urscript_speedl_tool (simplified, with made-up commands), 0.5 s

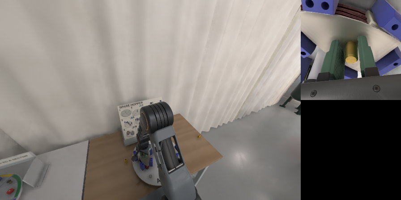R -48 732 410, 0 100 0, -92 0 38, 24. Base. Camera 1643, 0 54 84, 100 0 0

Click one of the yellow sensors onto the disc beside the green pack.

speedl(in_tool([0.000, 0.003, -0.036, 0.00, 0.00, 0.00]), a=5)
rq_move(175)
set_base([0.000, 0.000, 0.000])
